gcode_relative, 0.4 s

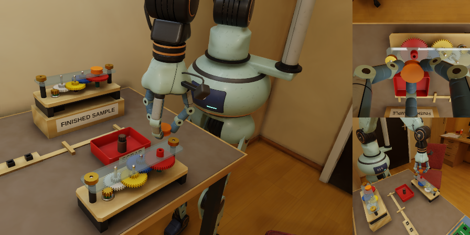R 502 134 156, -1 0 -100, 77 -63 -1, 28, tips 0 -21 146, 20 12 145, -19 11 146. Base. Camera 902 434 452, -73 -49 -48, -60 80 10

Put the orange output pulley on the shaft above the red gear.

G91 G1 X4.9 Y-0.3 Z0.9 A0.0 B0.0 C0.0 S12.9
